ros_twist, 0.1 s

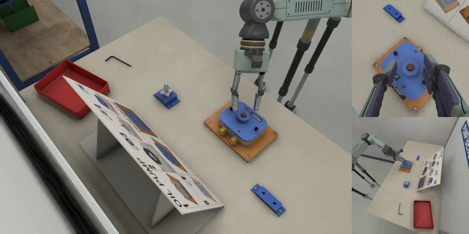R 729 313 115, 41 44 -80, 73 -68 0, 47. Base. Camera 1191 578 766, -36 -45 -82, -78 63 -1

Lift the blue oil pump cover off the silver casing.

twist: {linear: {x: 0.008, y: 0.013, z: -0.074}, angular: {x: 0.00, y: 0.00, z: 0.00}}
gripper: {position: 0.047}
cmd_vel: {linear: {x: 0.000, y: 0.000}, angular: {z: 0.00}}
